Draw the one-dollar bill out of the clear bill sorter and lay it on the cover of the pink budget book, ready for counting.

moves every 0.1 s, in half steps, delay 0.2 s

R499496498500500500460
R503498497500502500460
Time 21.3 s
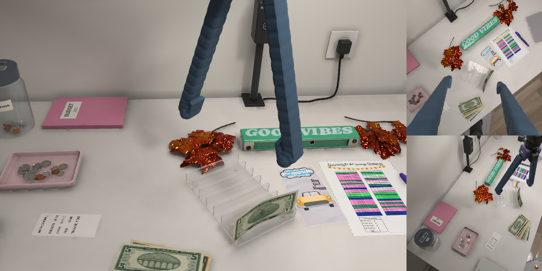C536 R516601391500600500577500436190e477420324

R508500492500504500460
R517504484500506500460
R527508476500508500460
R533514469500512500460
R533522467500516500460
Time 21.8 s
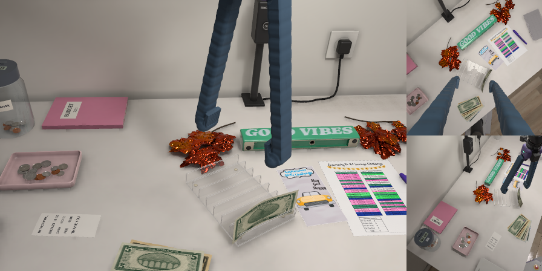C536 R519602388500600500575500433115e478420323

R531528469500516498460
R530534471500516498470
R525536473500516498500
R524538479500516498500
R516536486498516500500
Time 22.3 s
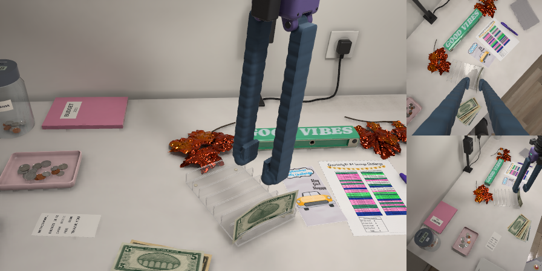C536 R528610381499600500564501423040e485423322

R509534490498514500500
R504528493500510498500
R501518494500506498500
R500508498500504498500
hold
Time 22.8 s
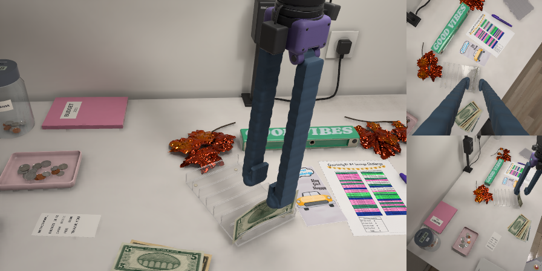C536 R531620378499600500554500416040e491429324

hold
R499496498
hold
hold
hold
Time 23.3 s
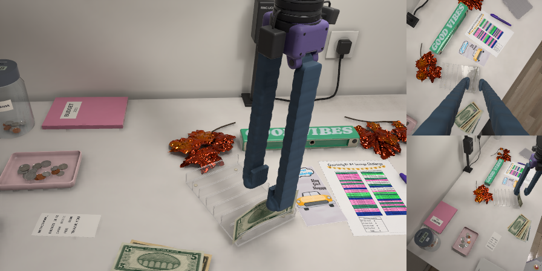C536 R532621378500600500553500415040e491430325

R499492498
hold
hold
hold
hold
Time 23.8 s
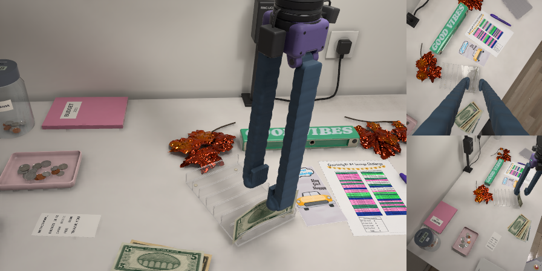C536 R531621377500600500553500415040e491429324

R498504500
R498510500
R500520500
R500528500
R500532500
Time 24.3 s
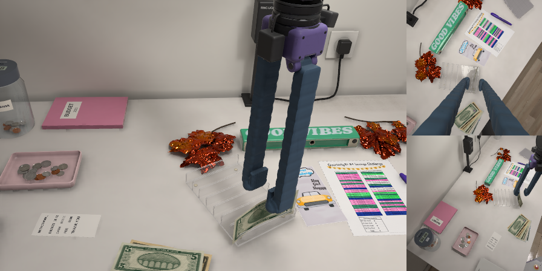C536 R531623378500600500553500415040e492430325

R500530500
R498522500
R499514498
R499506498
R499500498
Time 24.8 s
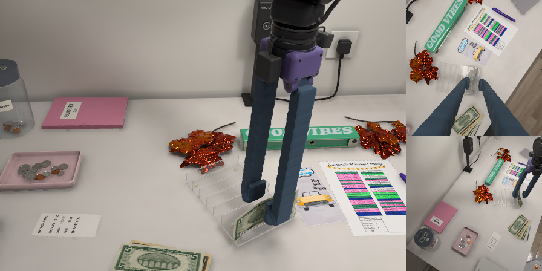C536 R532631378500600500553500415040e494436329

hold
hold
R500496500500500500460
hold
hold
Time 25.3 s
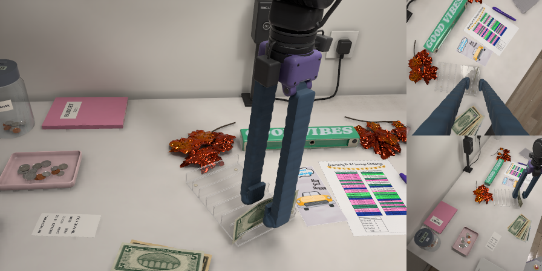C536 R531632378500600500553500415039e495436329

hold
hold
hold
hold
hold
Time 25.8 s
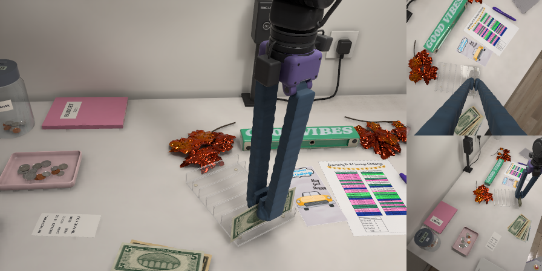C536 R532632378500600500553500415002e495436329

hold
hold
hold
hold
hold
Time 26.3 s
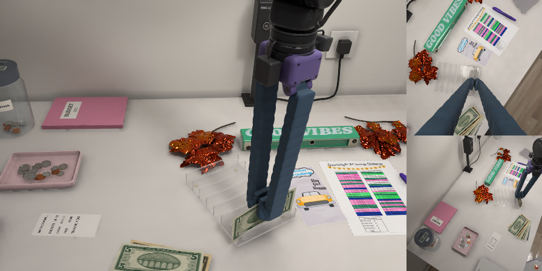C536 R532632378500600500553500415002e495436329

R499492498
R499484498
R499472498
R499462498
R498454500
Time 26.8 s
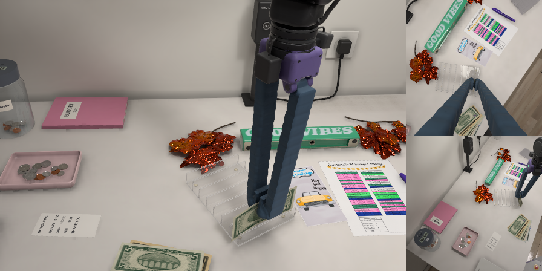C536 R531630378500600500553500415002e494435329

R496450501
R496450499
R500450500
R500456500
R500462500
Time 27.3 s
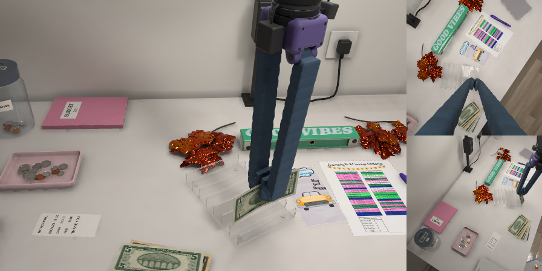C536 R531618378500600500553500415002e490428324

R499470498
R499478498
hold
hold
hold
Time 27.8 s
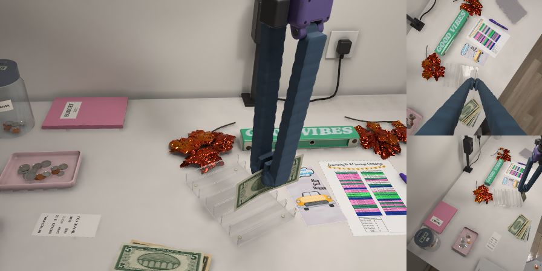C536 R531610378500600500553500415002e488424320

hold
hold
hold
hold
hold
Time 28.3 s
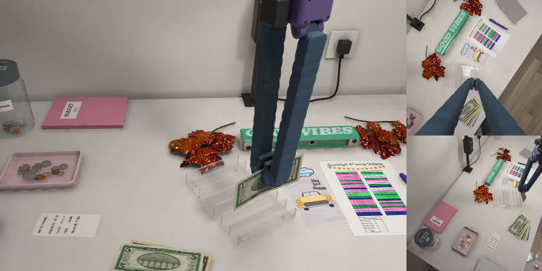C536 R531610378500600500553500415002e488424320

hold
hold
hold
hold
hold
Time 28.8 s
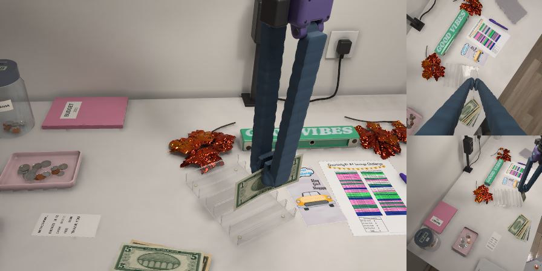C536 R531610378500600500553500415002e488424320

hold
hold
hold
hold
hold
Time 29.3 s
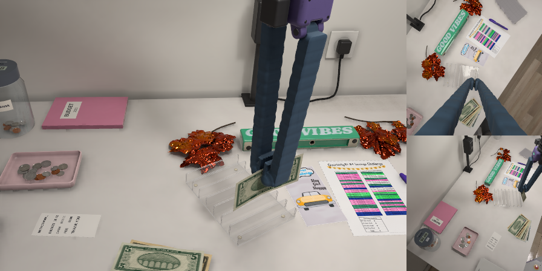C536 R531610378500600500553500415002e488424320

hold
hold
hold
hold
hold
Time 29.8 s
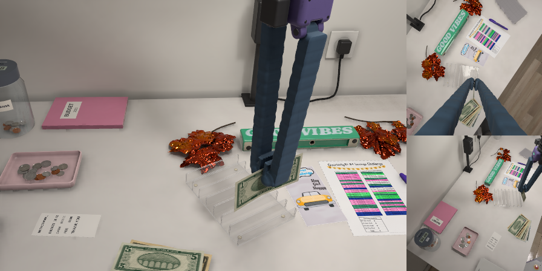C536 R531610378500600500553500415002e488424320

hold
hold
hold
hold
hold
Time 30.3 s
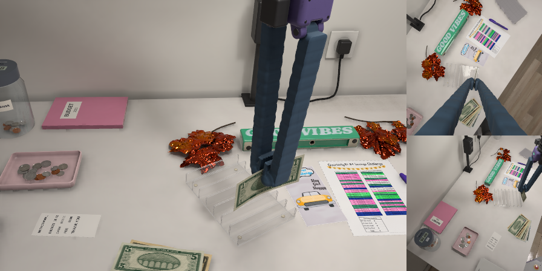C536 R531610378500600500553500415002e488424320

hold
hold
hold
hold
hold
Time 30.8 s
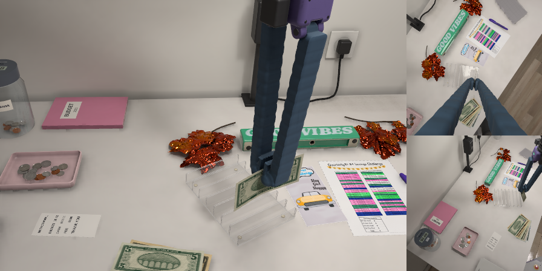C536 R531610378500600500553500415002e488424320

hold
hold
hold
hold
hold
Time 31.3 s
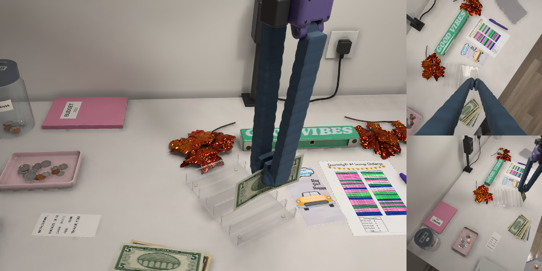C536 R531610378500600500553500415002e488424321

hold
hold
hold
hold
hold
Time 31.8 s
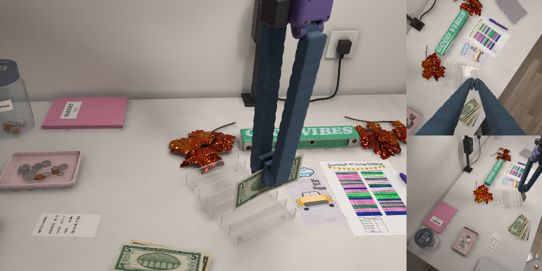C536 R531610378500600500553500415002e488424320

hold
hold
hold
hold
hold
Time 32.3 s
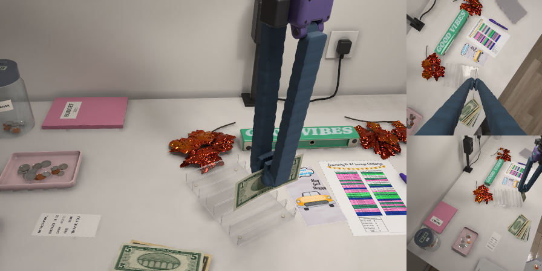C536 R531610378500600500553500415002e488424321

hold
hold
hold
hold
hold
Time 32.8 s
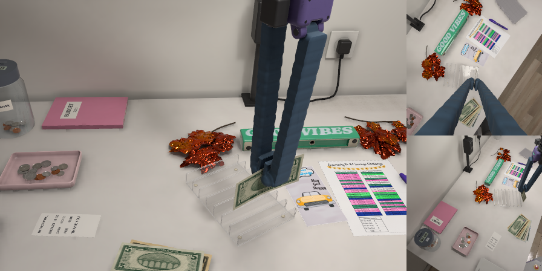C536 R531610378500600500553500415002e488424320

hold
hold
hold
hold
hold
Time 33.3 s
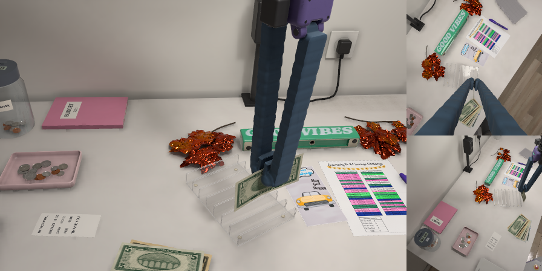C536 R531610378500600500553500415002e488424320

hold
hold
hold
hold
hold
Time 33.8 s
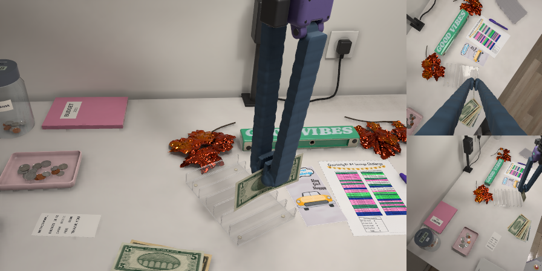C536 R531610378500600500553500415002e488424321

hold
hold
hold
hold
hold
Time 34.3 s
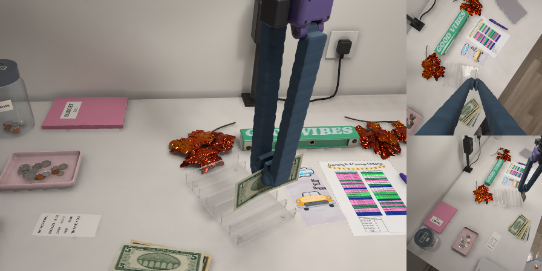C536 R531610378500600500553500415002e488424321

hold
hold
hold
hold
hold
hold
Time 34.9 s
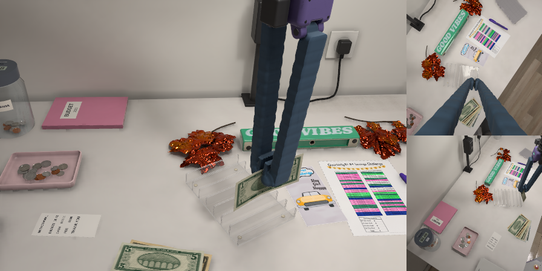C536 R531610378500600500553500415002e488424320

hold
hold
hold
hold
hold
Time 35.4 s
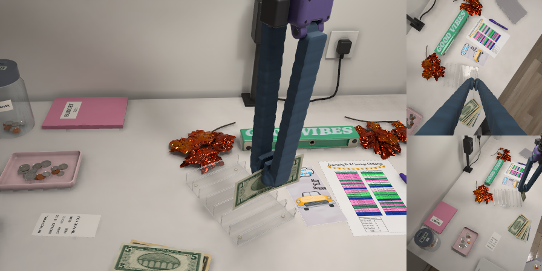C536 R531610378500600500553500415002e488424320

hold
hold
hold
hold
hold
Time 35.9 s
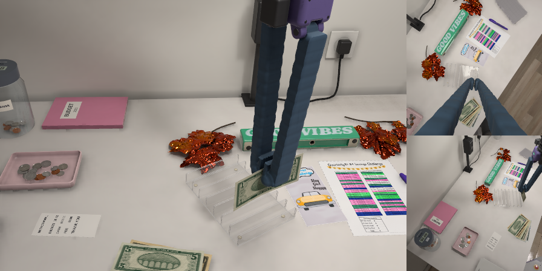C536 R531610378500600500553500415002e488424320

hold
hold
hold
hold
hold
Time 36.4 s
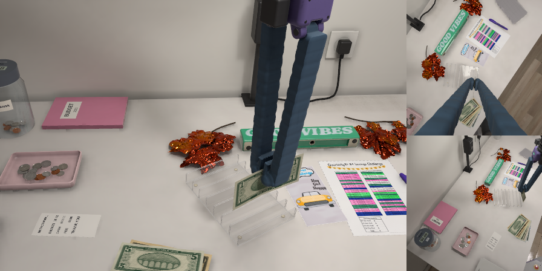C536 R531610378500600500553500415002e488424321

hold
R496496501
R493494504502500499500
R489494510
R484494513502502499500
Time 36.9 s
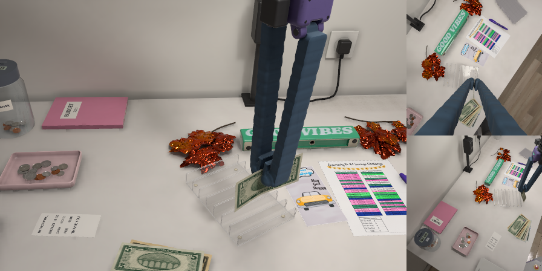C536 R531610378500600500553500415002e488424321

R479496519505502497500
R471494524505502497500
R467492525507502496500
R464494528507502496500
R461494533509504496500
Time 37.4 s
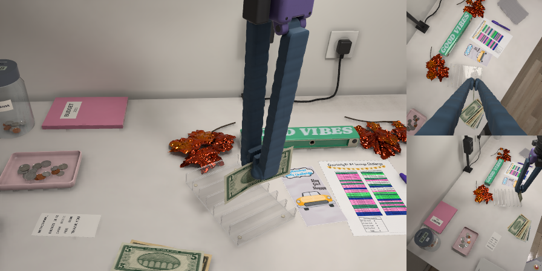C536 R526610382502600503552501415002e483422321

R457494539509504498500
R452492542511504499500
R450494543513504497500
R446494544513504497500
R443494547513504497500
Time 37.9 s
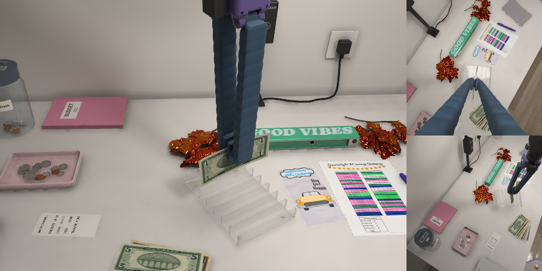C536 R515609392507599510549505413002e475419323

R441496553515506500500
R437498554516506500500
R434498556516506500500
R432500557516504502500
R432502557518504502500
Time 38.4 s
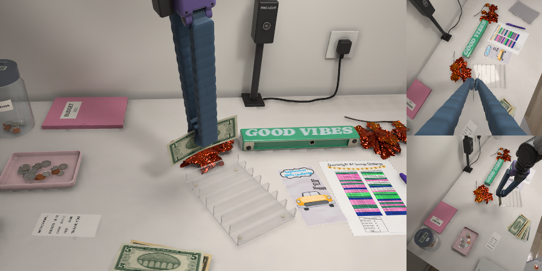C536 R500609406511597521545514412002e464417327

R434502557520506503500
R431500559519506505500
R428502558517506506500
R427504562517508506500
R424504563519508507500
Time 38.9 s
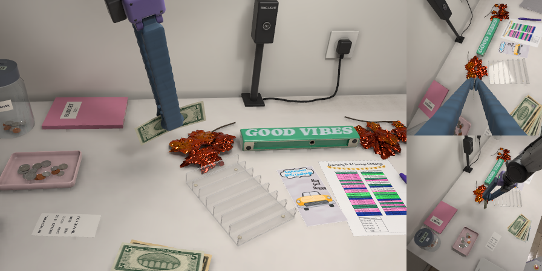C536 R483610422511593535540528413002e455418331

R422504563519506507500
R423506561518506509500
R425512559520506511500
R429512558520506511500
R434512556518506511500
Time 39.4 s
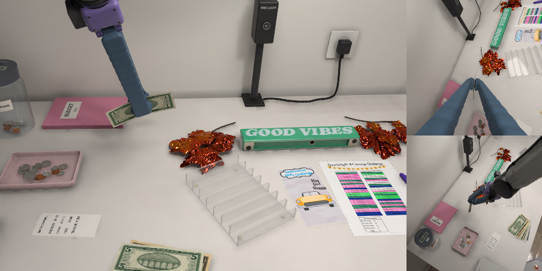C536 R464612438509588547532542415002e445423339

R437512554518506511500
R441512553517504513500
R445514552515504512500
R446516550515504512500
R449514547515504512500
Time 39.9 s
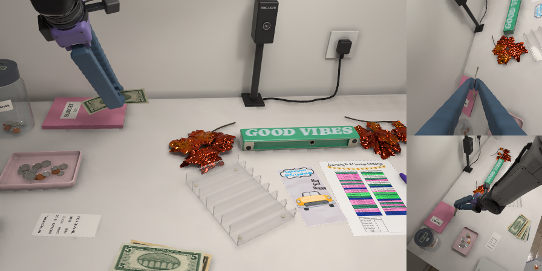C536 R447616454504580559522557421002e437432348

R453510540514504512500
R455508538512504511500
R458510535512502509500
R461512531512502509500
R464512528510502509500
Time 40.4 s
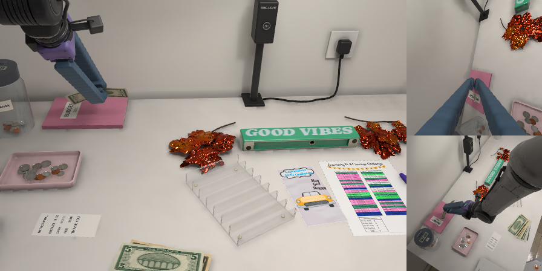C536 R433621466499574568512567427002e432442356

R471510526508502508500
R477506519507502506500
R482504516505502505500
R487500511505500503500
R493498504503500503500
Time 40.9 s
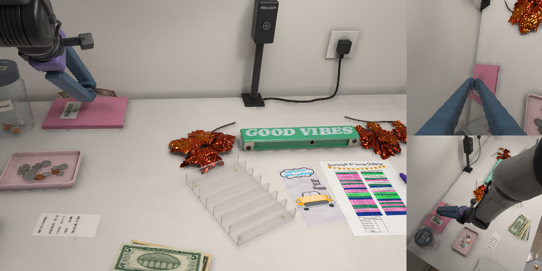C536 R424624474496568573506573432002e428450361

R496498501
hold
hold
hold
hold
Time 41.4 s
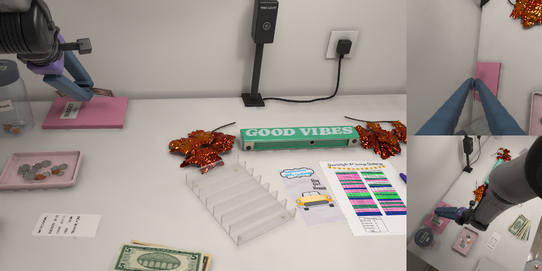C536 R422625476495567574504575433002e427452362

hold
hold
hold
hold
hold
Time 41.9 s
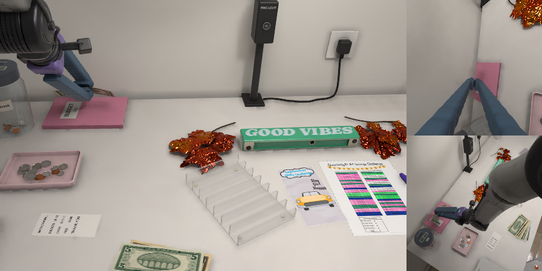C536 R422625476495567574504575433002e427452362

hold
R500500500
R500506502
R499512504
R499516506
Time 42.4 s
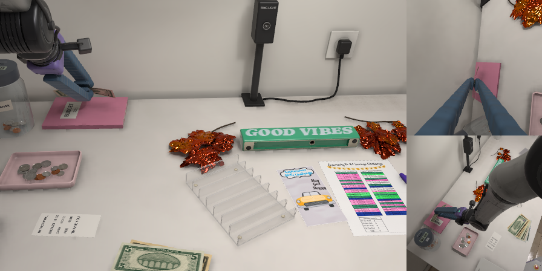C536 R422625476495567574504574433002e427452362

R499518506
R499518506
R499514504
R500508502
hold
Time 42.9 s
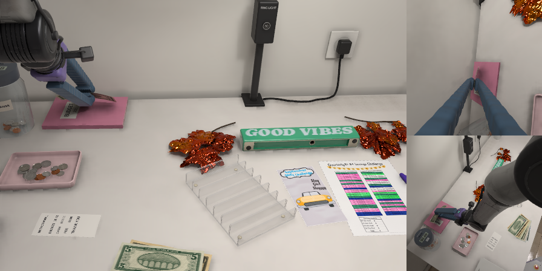C536 R422630478495567574504574433002e427457365

hold
hold
hold
hold
hold
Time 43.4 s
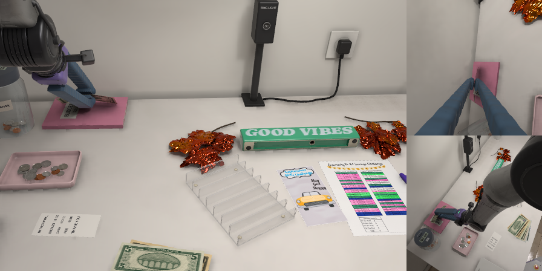C536 R422632478495567574504575433002e427458366

hold
hold
hold
hold
R498496500500500500528
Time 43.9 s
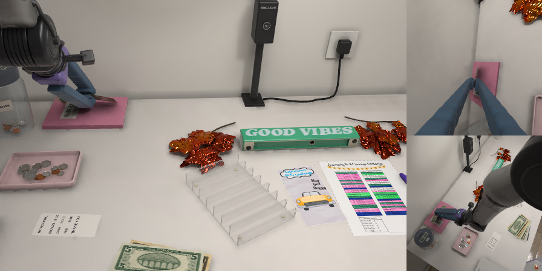C536 R422632478495567574504575433002e427458366

hold
hold
hold
hold
R500498498
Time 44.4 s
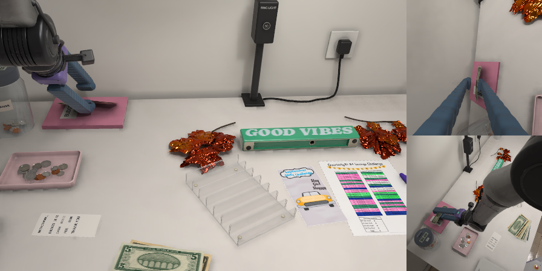C536 R422632478495567574504574433030e427458366

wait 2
R499496498
R500496494
R499496487
R499496479
R500496475
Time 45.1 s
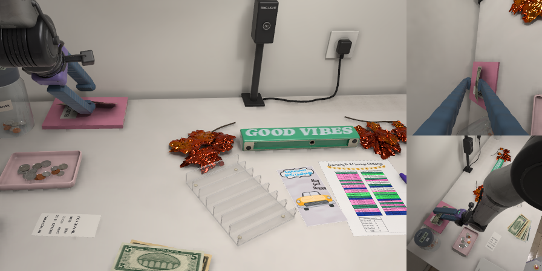C536 R422632477495567574504574433030e427458366

R501494473
R502496469
R502496469
R501496473
R501496482
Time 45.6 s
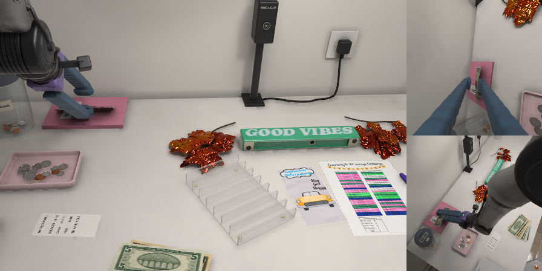C536 R423631470495567574504575434030e428456365

R500498485
hold
hold
hold
R500496500498500500500
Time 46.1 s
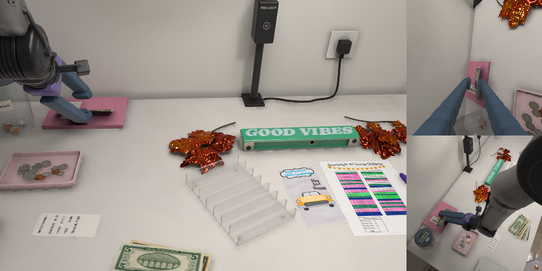C536 R423632466495567574504575434030e428455364

R500498502496500499500
R499498504492500498500
R499500506490500499500
R499500506488502499500
R500498508484502498500
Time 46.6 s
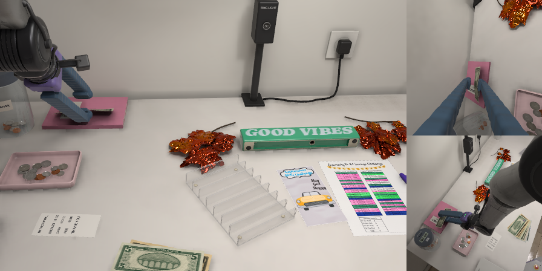C536 R423632467495570572504572431030e427454364

R498498510482502499500
R499498510482502499500
R499500512480502499500
R499500512478504498500
R501500513480504499500
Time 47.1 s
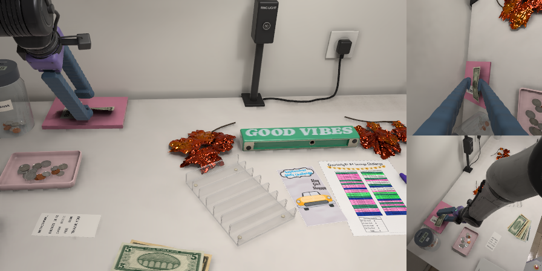C536 R423633470497579561504561421030e426450361

R501500513480504499500
R501502511480506499500
R501500511482508499500
R501500511484508500500
R502498509484508500500
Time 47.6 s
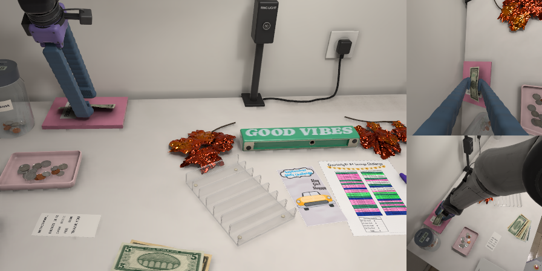C536 R423634473500590544500544410030e424451362

R500498508487508501500
R500498506490506499500
R501496504494504500500
R500496502496504501500
hold
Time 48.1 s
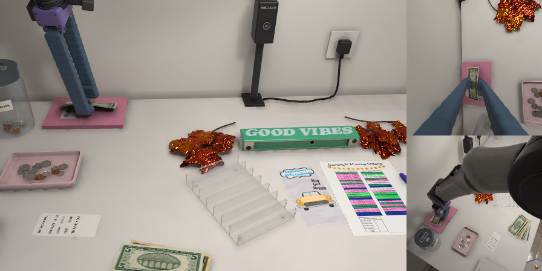C536 R423634476502595532494532405030e423457365

hold
hold
hold
R499496498500500498530
R500488494
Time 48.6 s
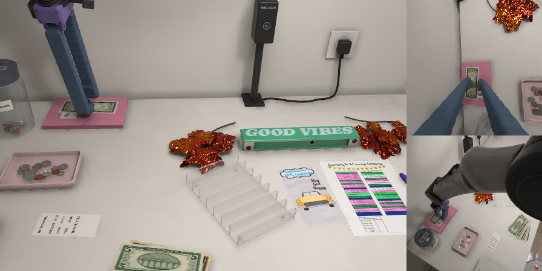C536 R423634476502595531492531405030e423458366

R499476487500500500500
R500458477
R500442467
R502434461
R502432459
